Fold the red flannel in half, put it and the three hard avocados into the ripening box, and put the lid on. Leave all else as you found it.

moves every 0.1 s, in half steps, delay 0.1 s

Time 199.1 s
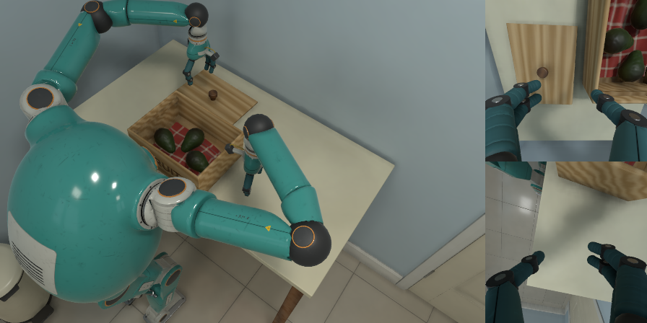C555 R517736398500600501531499595066t500458645i512541646m488541646e539678326 L476737508500600499436500423076t500547646i512454647m488454647e402683504

L527516538502496500500
L525516534
L524520532502498500500
L520524528
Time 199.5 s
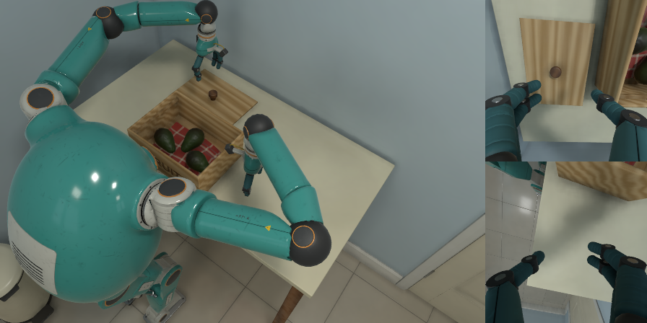C555 R517736398500600500531499595066t500458645i512541646m488541646e539678326 L482740516500600500438500422076t500547646i512454647m488454647e409687502

L518526523500498498500
L515522519
L507514513
L504504504502500500500
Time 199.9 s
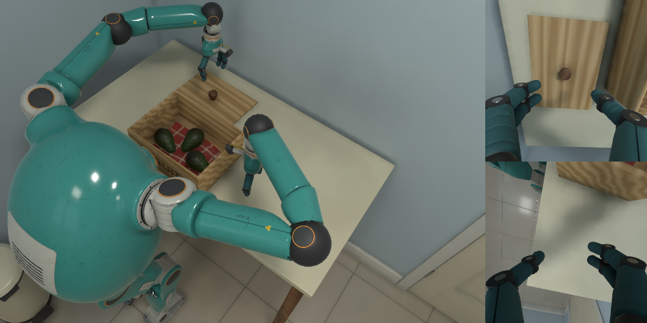C555 R517736398500600500531499595066t500458645i512541646m488541646e539678326 L485745521500600499439500421076t500547646i512454647m488454647e413690501

hold
hold
L498508500t500496500i500504500m500504500
L500516500t500495500i500505500m500505500
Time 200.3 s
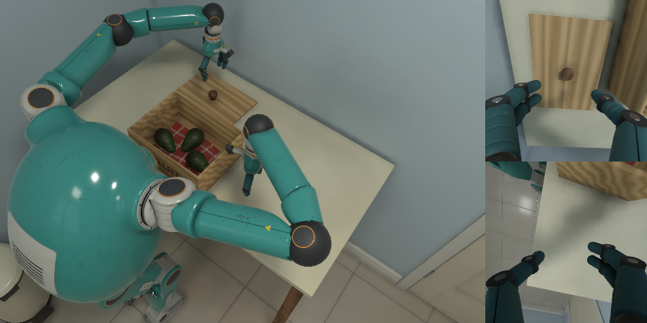C555 R517736398500600500531499595066t500458645i512541646m488541646e539678326 L485746522500600500439501421075t500547646i512454647m488454647e413690501

L500526498t500495500m500505500
L500532498t500495500i500505500m500505500
L498540500500502500500t500499500i500500499m500501500
L500546502t500496500i500504500m500504500
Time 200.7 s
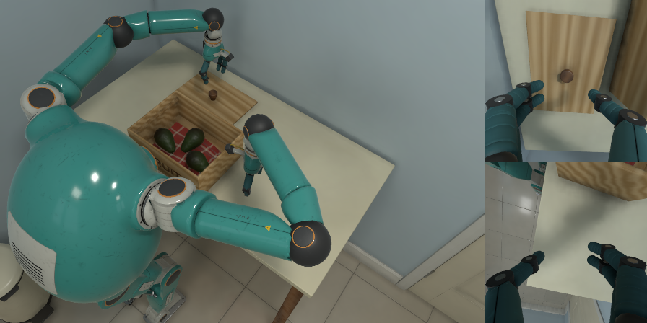C555 R517736398500600500531499595066t500458645i512541646m488541646e539678326 L485752521500600500438500421065t500541646i512460647m488459647e413693501

L500550502t500498500
L500552500500502500500t500495500i500504500m500504500
L500552496t500499500i500501500m500501500
L498550496
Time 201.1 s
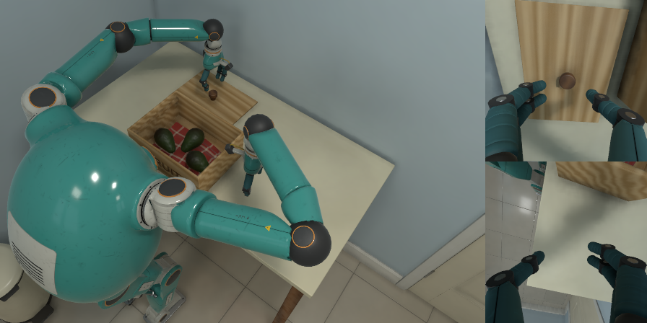C555 R517736398500600500531499595066t500458645i512541646m488541646e539678326 L485763521500600500437500422059t500538646i512463647m488463647e413699501

L498542498
L498536500500502500500
L500528500
L500522500
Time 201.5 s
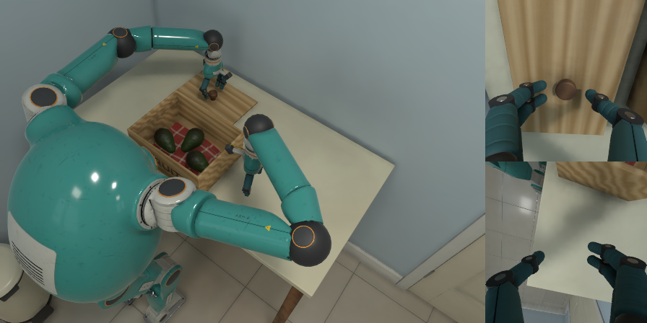C555 R517736398500600500531499595066t500458645i512541646m488541646e539678326 L485773521500600500436500423059t500538646i512463647m488463647e414704501

L500510502
hold
L500500500
hold
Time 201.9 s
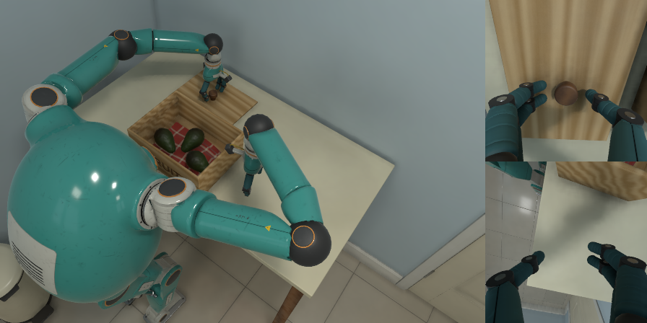C555 R517736398500600500531499595066t500458645i512541646m488541646e539678326 L485774521500600500437500423059t500538646i512463647m488463647e414704501

Lt500496500i500504500m500504500
L500502500t500495500i500505500m500505500
L498502502t500495500m500505500
L498502502t500495500i500505500m500505500
Lt500495500i500505500m500505500
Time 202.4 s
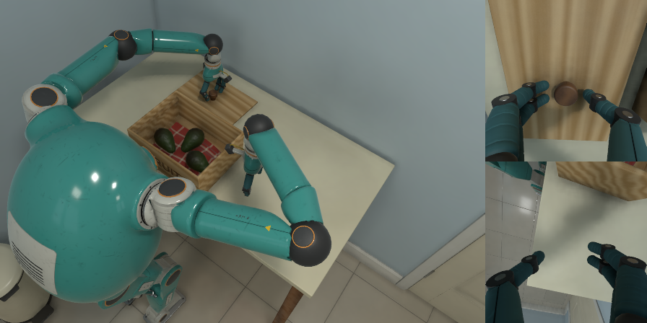C555 R517736398500600500531499595066t500458645i512541646m488541646e539678326 L485774521500600500437500423049t500533646i512467647m488467647e413704501

Lt500495500i500505500m500505500
Lt500495500i500505500m500505500
Lt500495500i500505500m500505500
Lt500495500i500505500m500505500
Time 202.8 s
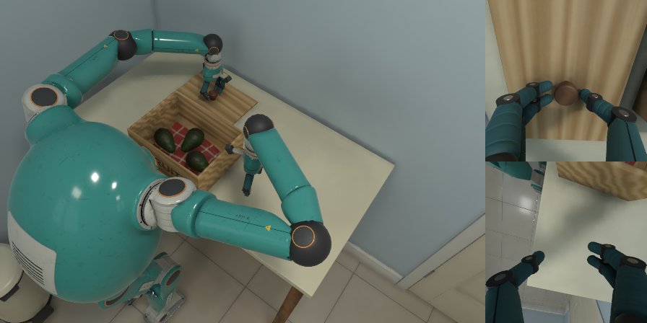C555 R517736398500600500531499595066t500458645i512541646m488541646e539678326 L485774521500600500437500423037t500527646i512473647m488473647e413705501

Lt500495500i500505500m500505500
Lt500495500i500505500m500505500
Lt500500499i500505500m500505500
Li500505500m500505500
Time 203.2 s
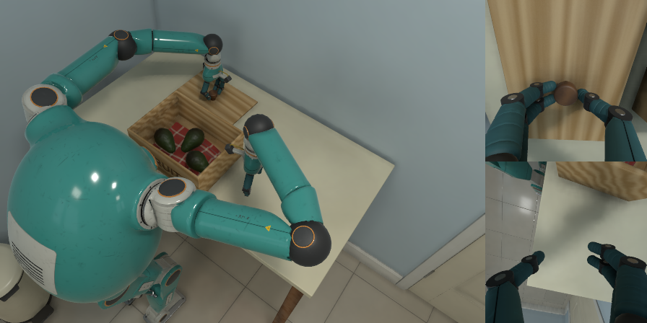C555 R517736398500600500531499595066t500458645i512541646m488541646e539678326 L485774521500600500437500423030t500525646i512478647m488478647e413704501

Lt500494498i500503499m500503499
Lt500483495i500509497m500509497
Lt500474491i500515494m500515494
L500494500t500473489i500518493m500518493
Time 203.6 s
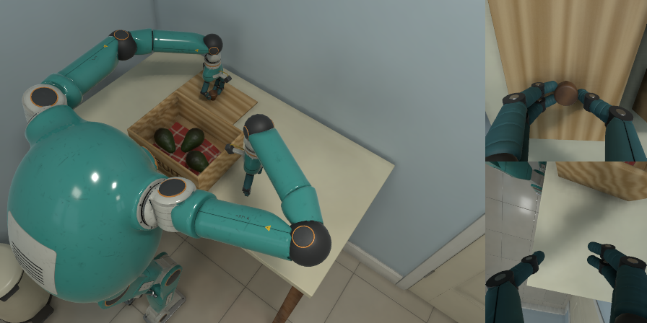C555 R517736398500600500531499595066t500458645i512541646m488541646e539678326 L485774521500600500436500423026t500523645i512479647m488480647e413705501

L502488500i500519493
L502480500t500476490m500519493
L502474500
L502468500
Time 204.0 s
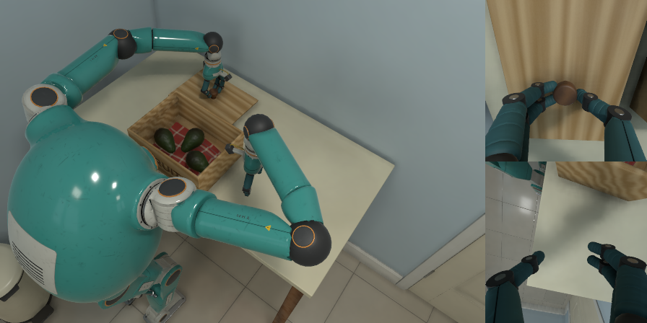C555 R517736398500600500531499595066t500458645i512541646m488541646e539678326 L485771521500600500437500423026t500522645i512479647m488480647e413703501

L500466500
L500462498
L502458498
L502454498
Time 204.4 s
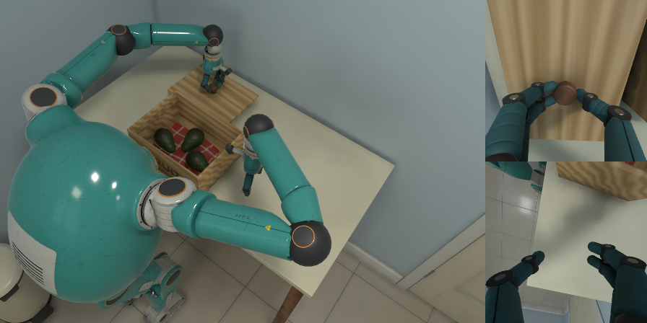C555 R517736398500600500531499595066t500458645i512541646m488541646e539678326 L485762521500600500437500423026t500522645i512479647m488480647e413699502

L500452498498498502500
L500446498
L498442496e498464496
L496440494
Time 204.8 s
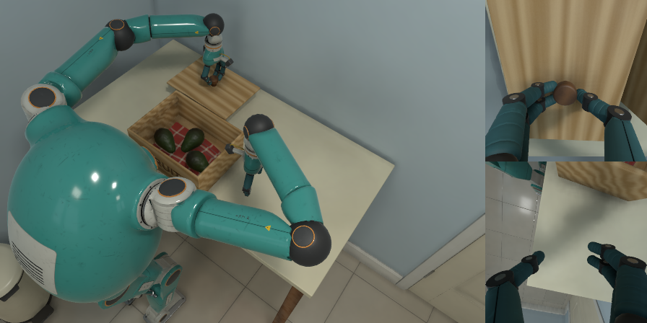C555 R517736398500600500531499595066t500458645i512541646m488541646e539678326 L485751521500600499437499422026t500522645i512479647m488480647e413692501

L497442490
L493444481
L492446471
L487458459
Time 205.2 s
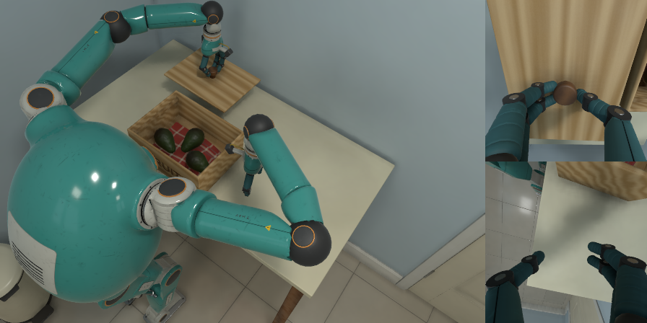C555 R517736398500600500531499595066t500458645i512541646m488541646e539678326 L484739517500600499437499422026t500522645i512479647m488480647e411686501

L484470447
L482484440
L482492440500498500500
L480496440
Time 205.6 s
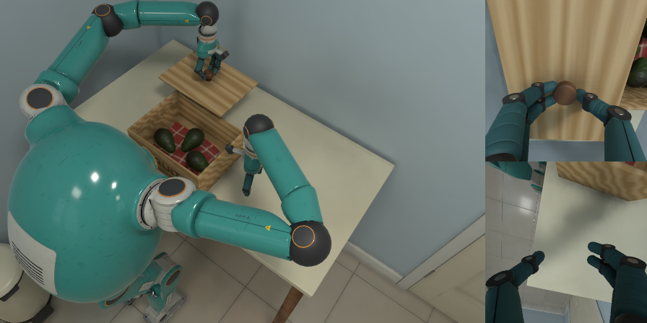C555 R517736398500600500531499595066t500458645i512541646m488541646e539678326 L480735504500600500438500422026t500522645i512479647m488480647e406682503

L481498438
L480498440
L483498438
L483496438e494486498
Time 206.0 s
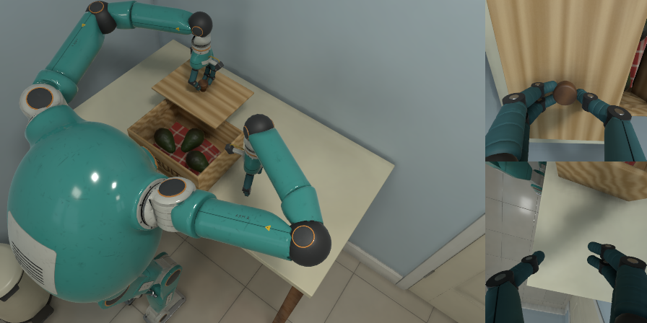C555 R517736398500600500531499595066t500458645i512541646m488541646e539678326 L476735491500600500438500422025t500522645i512479647m488480647e403681504

L483496437
L483498437
L481502438
L480498444
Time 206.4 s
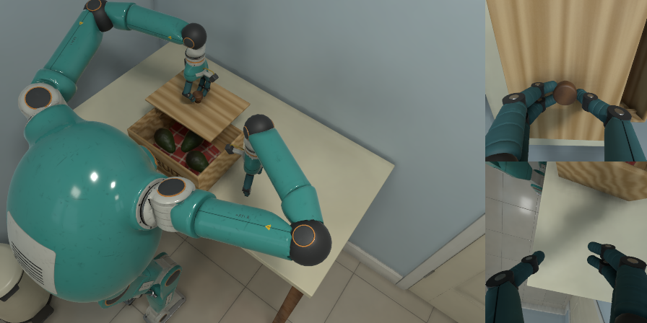C555 R517736398500600500531500595066t500458645i512541646m488541646e539678326 L472735477500600500438500422025t500522645i512479647m488480647e402679503

L480500446500498500500
L484502449
L488502453i500520492m500519492e508490495
L489502457
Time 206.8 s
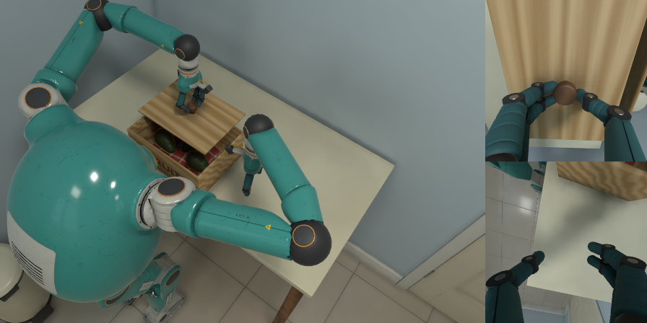C555 R517736398500600500531499595066t500458645i512541646m488541646e539678326 L469736466500600500439500421025t500522645i512479647m488480647e404677502

L487504461
L489502465
L488506469
L492506475
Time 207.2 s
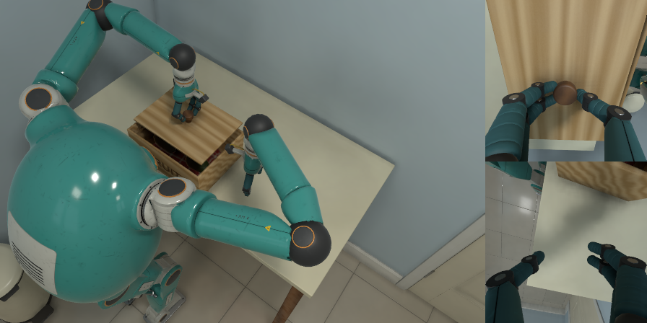C555 R517736398500600501531499595066t500458645i512541646m488541646e539678326 L466737458500600500439500421025t500522645i512479646m488480646e405677501

L493508481
L493508485
L495508490
L496504494
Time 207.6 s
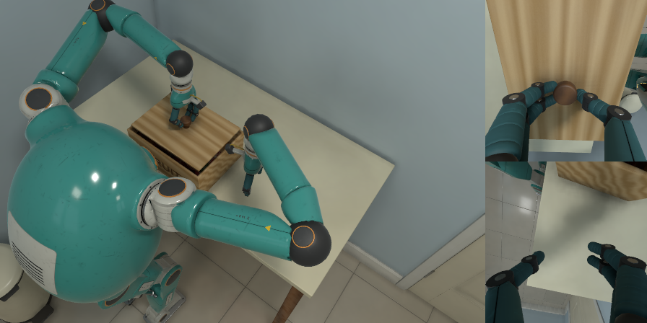C555 R517736398500600500531499595066t500458645i512541646m488541646e539678326 L465739454500600500439500421025t500522645i512479646m488480646e406677501

hold
hold
hold
hold
L500500502498502498500
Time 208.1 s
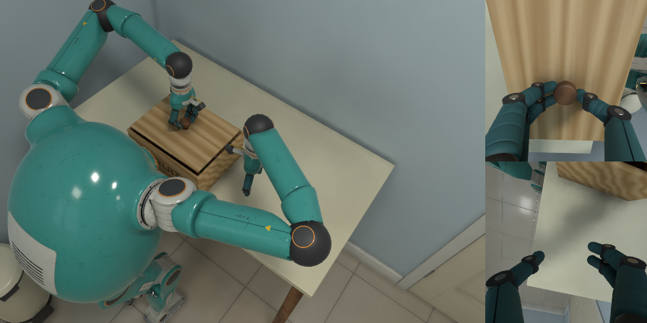C555 R517736398500600500531499595066t500458645i512541646m488541646e539678326 L464739454500600500439500421025t500522645i512479646m488480646e407677501

L500504502
L500506500500500498500
L500506498
L498508500
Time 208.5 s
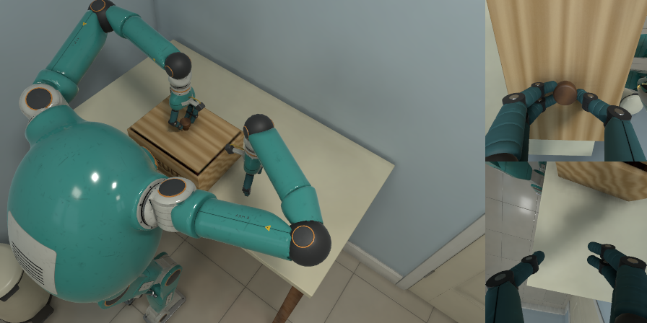C555 R517736398500600500531499595066t500458645i512541646m488541646e539678326 L465741454501600500438500421025t500522645i512479646m488480646e406678501

L498508500
L500508500
L500508500
L500508500
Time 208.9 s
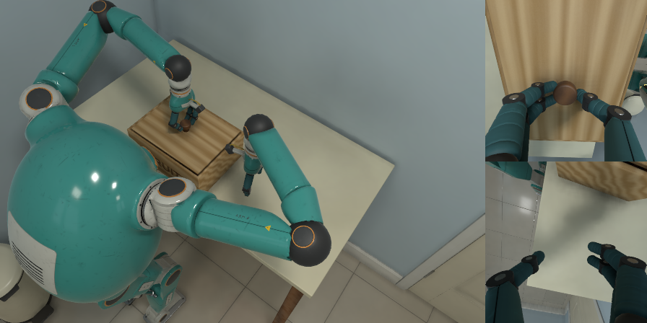C555 R517736398500600500531499595066t500458645i512541646m488541646e539678326 L464743454501600500438500421025t500522645i512479646m488480646e406680502

L498508500
L498508502
hold
hold
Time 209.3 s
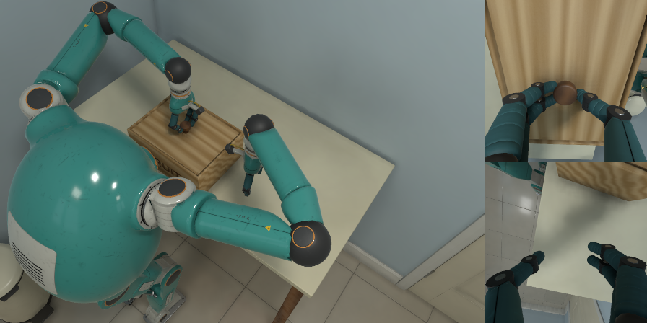C555 R517736398500600500531499595066t500458645i512541646m488541646e539678326 L464745454501600500438500422025t500522645i512479646m488480646e406681502

hold
L500500500
L500504500
L500506500e500496498
L500506500
L502504500
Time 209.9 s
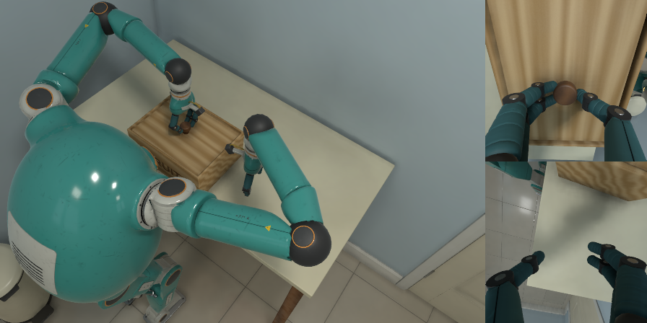C555 R517736398500600501531499595066t500458645i512541646m488541646e539678326 L464745454501600500438500422025t500522645i512479646m488480646e406680502

L500506500
L500502500
hold
hold
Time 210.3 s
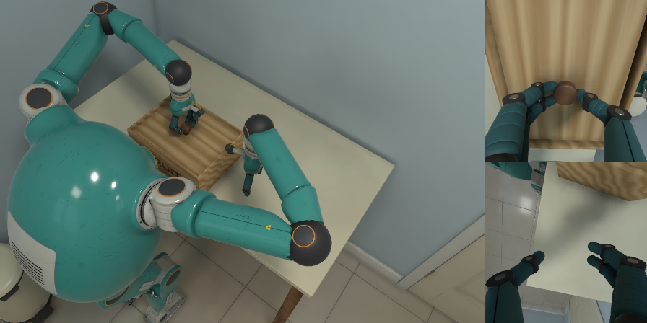C555 R517736398500600500531499595066t500458645i512541646m488541646e539678326 L464747454501600500438500421025t500522645i512479646m488480646e406681502

L500500498
L500504498
L500506498
L500504498t500477491i500521492
hold
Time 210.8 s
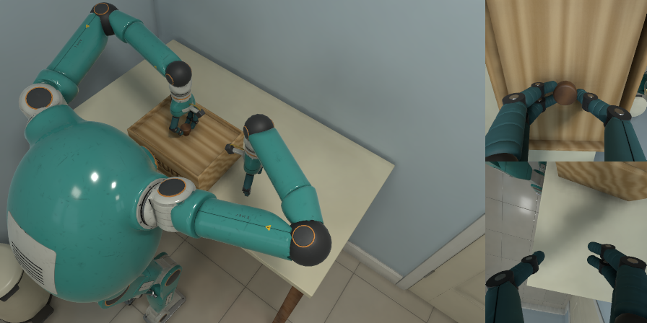C555 R517736398500600500531499595066t500458645i512541646m488541646e539678326 L464748454501600500438500421025t500522645i512479646m488480646e407681502

hold
L500504500
L500506500
L498508500
L498510500
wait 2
L500506500t500488496i500511496m500510497
L500502500t500501500i500501500m500501500
L500500500t500501500i500499500m500499500
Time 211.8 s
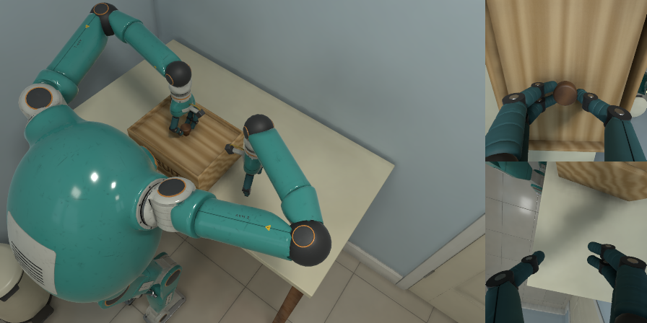C555 R517736398500600500531500595066t500458645i512541646m488541646e539678326 L464748454501600499438500421028t500524645i512478647m488479646e406682502

Lt500502500i500497500m500497500
Lt500503500i500496500m500496500
L500500500t500508500i500492500m500492500
Lt500517500i500484500m500484500
Lt500522500i500478500m500477500
